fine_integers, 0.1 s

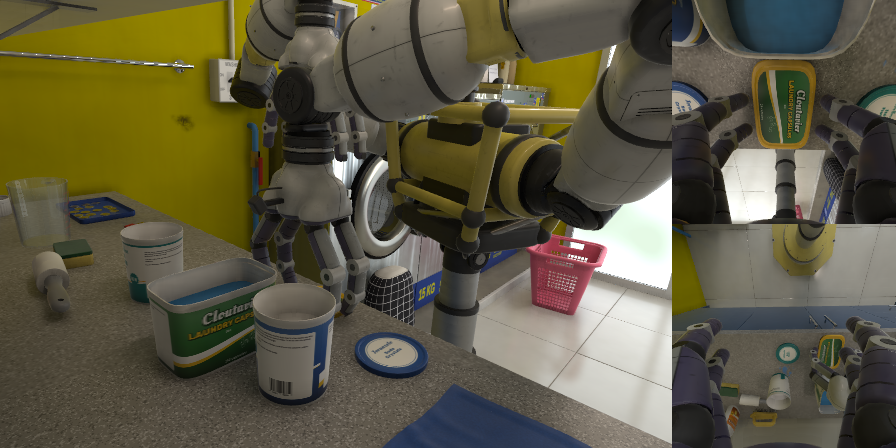R 467 0 262, 0 0 -100, -39 92 0, 202, tips 29 -117 235, 29 116 235, -29 116 235, -29 -116 235. L 571 266 32, 0 0 -100, 40 -92 0, 117, tips 29 72 235, 29 -71 234, -29 -71 234, -29 71 235. Camera 818 938 382, -39 -87 -29, -92 40 4
46735,3,26175,-6323,30770,2,20170,2948,-11660,23465,2948,11636,23472,-2948,11636,23472,-2948,-11637,23472,57104,26558,3205,-30731,-6328,44,11728,2947,7178,23481,2948,-7110,23431,-2948,-7108,23432,-2948,7146,23456

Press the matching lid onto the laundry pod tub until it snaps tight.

46734,32,26168,-6322,30772,3,20170,2948,-11659,23465,2948,11635,23473,-2948,11635,23473,-2948,-11635,23473,57110,26534,2869,-30773,-6325,-2,11762,2947,7175,23479,2948,-7152,23432,-2948,-7150,23433,-2948,7143,23435
